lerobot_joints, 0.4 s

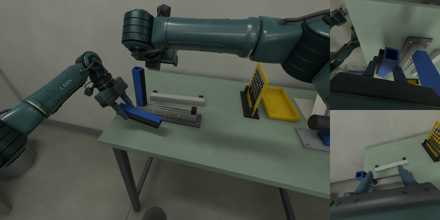R joints 104 9 -94 85 -129 92 92, 605 -26 268, 76 -25 -60, -31 -95 0, 70. L joints 69 20 -54 56 -93 94 93, 578 106 84, -13 -48 -87, 90 -42 10, 40. Torso joints 390. Base. Camera 114 -5 477, 76 -4 -64, -6 -100 0
{"right_j1.pos": 104.3, "right_j2.pos": 9.2, "right_j3.pos": -94.1, "right_j4.pos": 84.6, "right_j5.pos": -128.8, "right_j6.pos": 92.1, "right_j7.pos": 92.2, "right_grip.pos": 63, "left_j1.pos": 69.2, "left_j2.pos": 20.3, "left_j3.pos": -54.1, "left_j4.pos": 55.6, "left_j5.pos": -93.0, "left_j6.pos": 93.7, "left_j7.pos": 93.5, "left_grip.pos": 36, "t1.pos": 389.8, "forward.pos": 0.0, "left.pos": 0.0, "turn_left.pos": 0.0}

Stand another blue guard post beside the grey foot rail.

{"right_j1.pos": 104.8, "right_j2.pos": 25.3, "right_j3.pos": -94.0, "right_j4.pos": 98.9, "right_j5.pos": -129.4, "right_j6.pos": 91.4, "right_j7.pos": 90.6, "right_grip.pos": 63, "left_j1.pos": 74.0, "left_j2.pos": 18.6, "left_j3.pos": -57.8, "left_j4.pos": 64.0, "left_j5.pos": -99.2, "left_j6.pos": 92.5, "left_j7.pos": 90.4, "left_grip.pos": 27, "t1.pos": 389.9, "forward.pos": 0.0, "left.pos": -0.2, "turn_left.pos": 0.0}
